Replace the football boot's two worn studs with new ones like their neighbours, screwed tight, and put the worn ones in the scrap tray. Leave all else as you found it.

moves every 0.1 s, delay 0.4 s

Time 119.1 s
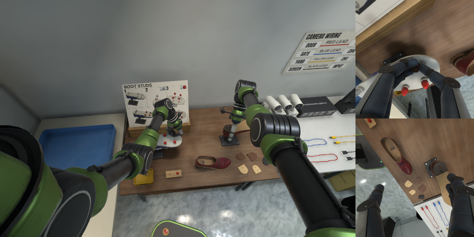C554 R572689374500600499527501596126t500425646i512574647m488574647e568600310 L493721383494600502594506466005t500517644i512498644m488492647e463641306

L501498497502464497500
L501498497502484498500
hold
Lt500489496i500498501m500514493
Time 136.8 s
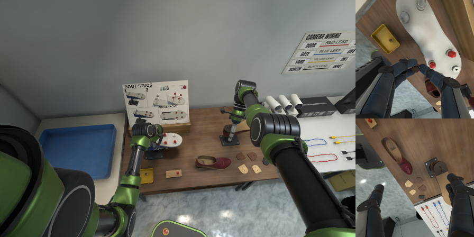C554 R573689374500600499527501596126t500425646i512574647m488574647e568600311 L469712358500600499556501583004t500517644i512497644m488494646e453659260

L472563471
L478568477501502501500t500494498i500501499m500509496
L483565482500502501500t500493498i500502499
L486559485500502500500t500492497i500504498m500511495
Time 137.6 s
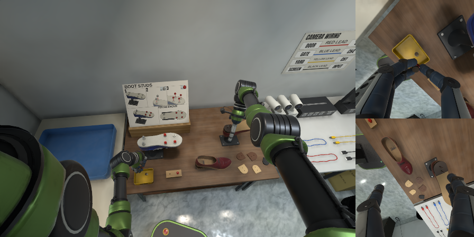C554 R573689374500600499527501596126t500425646i512574647m488574647e568600311 L446740335501600499561500579005t500517644i512496644m488494646e455658241

hold
hold
hold
hold
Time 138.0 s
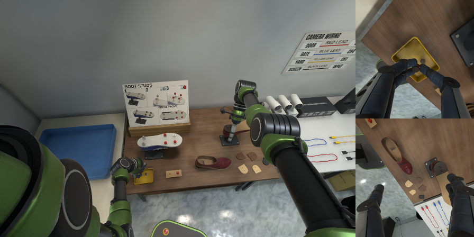C554 R573689374500600499527501596126t500425646i512574647m488574647e568600311 L443751332501600500562500578004t500517644i512497644m488494646e455658244

L498512500500488500500
L496524500500478501500
L496530499500479501500
L498527499
L499517499
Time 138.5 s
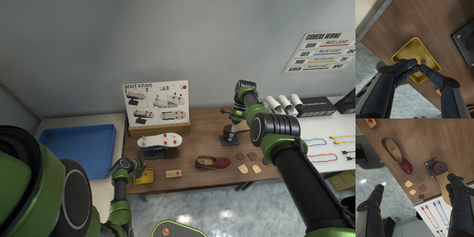C554 R573689374500600499527501596126t500425646i512574647m488574647e568600311 L443753332501600500562500579004t500517645i512497644m488495646e455658244

L500509498500498500500
hold
L500500499
hold
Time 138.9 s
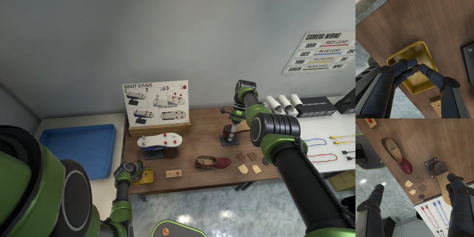C554 R573689374500600499527501596126t500425646i512574647m488574647e568600311 L442762332500600500545500589004t500517645i512497644m488495646e454658246

hold
Lt500505502i500494501m500496502
Lt500507502i500495500
Lt500508502i500495500m500495502
Lt500502501i500494501
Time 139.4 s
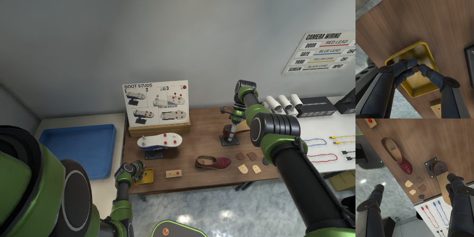C554 R573689374500600499527501596126t500425646i512574647m488574647e568600311 L441763332500600500544500590004t500517645i512497644m488495646e454659247

Lt500498500i500493502m500501500
Lt500496499i500493502m500502499
Lt500497499i500493502
Lt500498499i500496501m500501499
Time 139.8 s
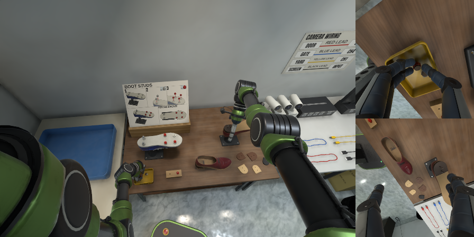C554 R573689374500600499527501596126t500425646i512574647m488574647e568600311 L441763332500600499544500590015t500524647i512492645m488490648e454659247

hold
hold
L500487498m500490500
L504475498500501500500
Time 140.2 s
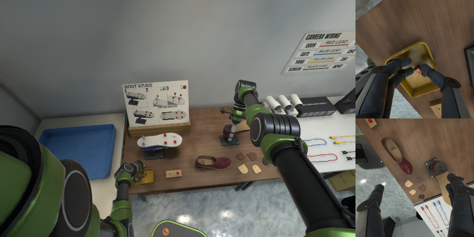C554 R573689374500600499527501596126t500425646i512574647m488574647e568600311 L441763332500600500544500590015t500520646i512484647m488492647e454659247

L519469499501505500500
L538473500500512500500
L555481502500521500500
L566489504500530499500
L572494505501537499500
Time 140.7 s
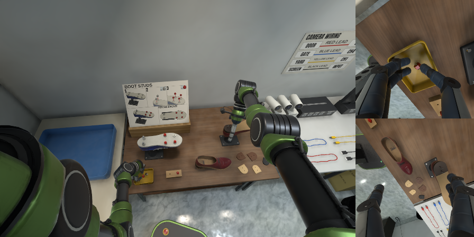C554 R573689374500600499527501596126t500425646i512574647m488574647e568600311 L442759332500600500544500590019t500519646i512483647m488484647e455658245

L574497505501541498500
L575498504500542498500
L573498504500541498500
L568499503500536498500
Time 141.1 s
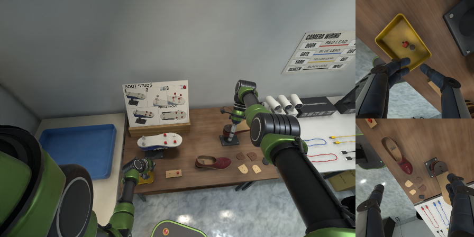C554 R573689374500600499527501596126t500425646i512574647m488574647e568600312 L459753334500600500565500576020t500519646i512483647m488482647e453658242

L560500503500530498500
L549501502500522498500
L538501503500516498500
L524501502
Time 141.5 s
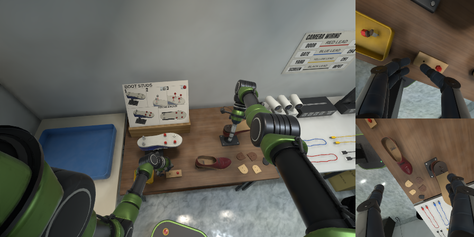C554 R573689374500600499527501596126t500425646i512574647m488574647e568600311 L483752335500600500592500540020t500519646i512483647m488482647e451659250

hold
hold
hold
hold
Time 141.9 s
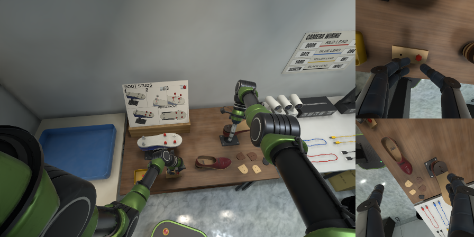C554 R572689374500600499527501596126t500425646i512574647m488574647e568600311 L498753337501600500599499516020t500519646i512483647m488482647e454659260

hold
L498511500500503500500t500502500i500497500m500497500
L497522501500505501500
L497528501
L499526500
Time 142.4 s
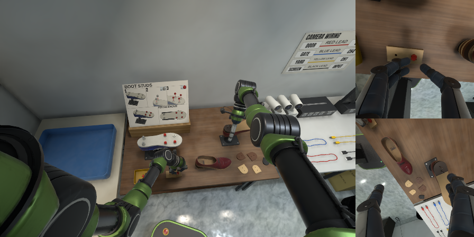C554 R573689374500600499527501596126t500425646i512574647m488574647e568600311 L500753337502600500599498514020t500519646i512483647m488482647e455658262

L499517499
L500509499
hold
hold
